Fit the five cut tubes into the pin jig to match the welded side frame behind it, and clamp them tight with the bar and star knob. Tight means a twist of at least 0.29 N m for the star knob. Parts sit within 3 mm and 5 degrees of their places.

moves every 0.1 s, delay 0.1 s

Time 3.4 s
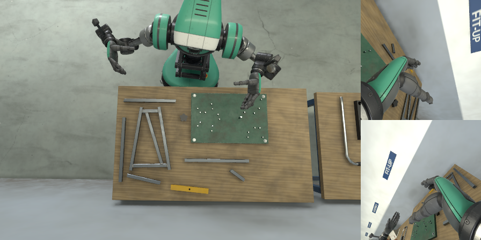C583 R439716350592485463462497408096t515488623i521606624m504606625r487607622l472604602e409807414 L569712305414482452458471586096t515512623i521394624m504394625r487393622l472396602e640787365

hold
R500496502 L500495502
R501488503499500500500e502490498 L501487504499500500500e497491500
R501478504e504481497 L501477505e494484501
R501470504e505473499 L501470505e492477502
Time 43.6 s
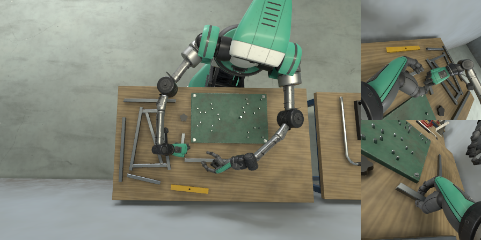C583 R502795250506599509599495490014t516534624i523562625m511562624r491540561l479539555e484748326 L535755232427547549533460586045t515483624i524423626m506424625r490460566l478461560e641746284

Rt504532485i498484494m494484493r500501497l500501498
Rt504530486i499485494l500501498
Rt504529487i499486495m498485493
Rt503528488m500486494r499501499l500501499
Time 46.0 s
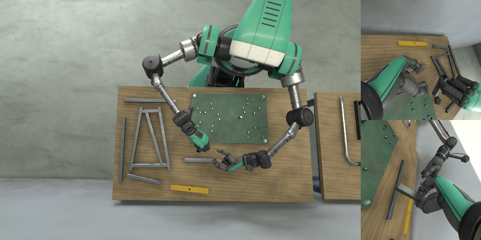C583 R525748248494582443593484468014t515533624i523562625m506562625r490543555l478542551e466738349 L550748236424543549522446581045t515483624i524423626m506424625r490460566l478461560e654743285

R513490501490504500500 L497502527509495496500e510496503
R508494500494502500500 L478513526e497500499
L475513519e492502498
R500500500499500500500 L484509511e494503498
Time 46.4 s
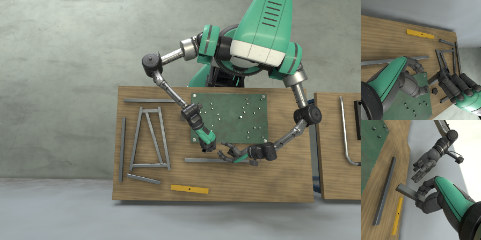C583 R531744248490572431591479464014t515533624i523562625m506562625r490543555l478542551e465737351 L551748247422541548512435575045t515483624i524423626m506424625r490460566l478461560e660742286

L493503505
hold
hold
hold
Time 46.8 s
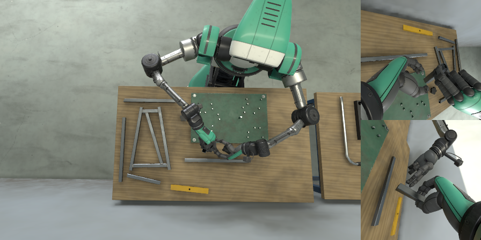C583 R531744248490572431591479465014t515533624i523562625m506562625r490543555l478542551e465737351 L548750249422541548512435575045t515483624i524423626m506424625r490460566l478461560e659742286

hold
L492503502
L484506503499501501500
L480508505
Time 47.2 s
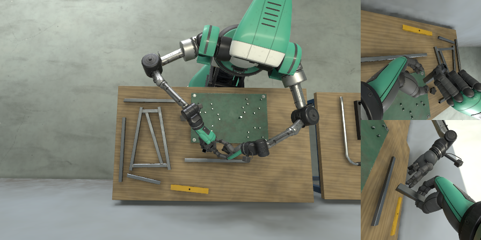C583 R531744248490572431591479465014t515533624i523562625m506562625r490543555l478542551e465737351 L546750249422541548513435575045t515483624i524423626m506424625r490460566l478461560e658742286

L482507506499501501500
L486506507
L489505507
L494503504
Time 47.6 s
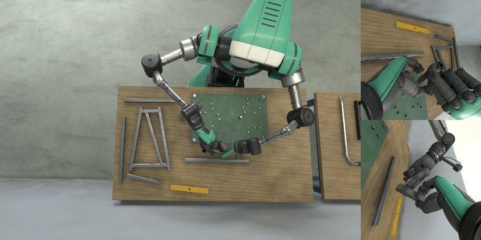C583 R531744248490572431591479465014t515533624i523562625m506562625r490543555l478542551e465737351 L539753251422540549514436576045t515483624i524423626m506424625r490460566l478461560e654744285

hold
hold
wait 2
Lt500494500i500507499m500506500
Lt500489500i500513499m500511500
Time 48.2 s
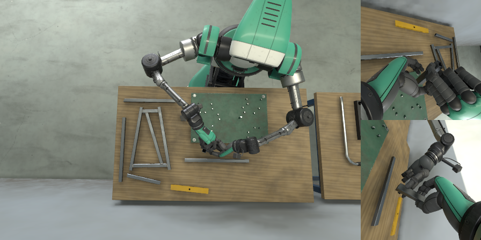C583 R531744248490572431591479465014t515533624i523562625m506562625r490543555l478542551e465737351 L538754252422540549514436576045t515483624i524424626m506424625r490460566l478461560e653744285

Lt500488500i500513500m500512500
Lt500489500i500512500m500512500
Lt500491500i500505500m500505500
Lt500497500m500505500
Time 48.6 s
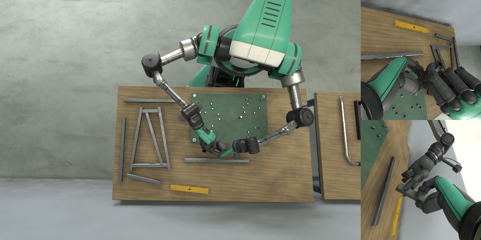C583 R531744248490572431591479465014t515533624i523562625m506562625r490543555l478542551e465737351 L538754252422540549514436576018t515470625i524438626m506438626r490460566l478461560e653744285

Lt500493497i499505498m500503498r500500499
Lt502479491i498513495m499511494r500500497l501500498
Rt501528488 Lt504466484i497519492m499516491
Lm499516492r500500497l501499497
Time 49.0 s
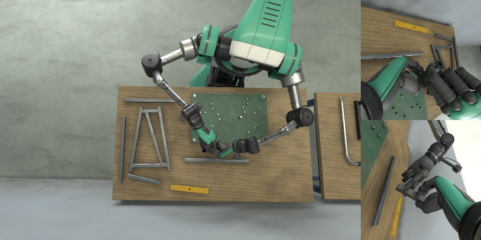C583 R531744248490572431591479465014t515533624i523562625m506562625r490543555l478542551e465737351 L538754252422540549514436576015t515469623i524439625m506439624r490460564l479461558e653744285

Lt504465483i496519492m499517492r500500497l501500497
Lt504465483r500500497
Lt504466484r500500497l500500498
Rt501521492i499489496m500490496 Lt504469486i497518493m500515492r500500497l500500498
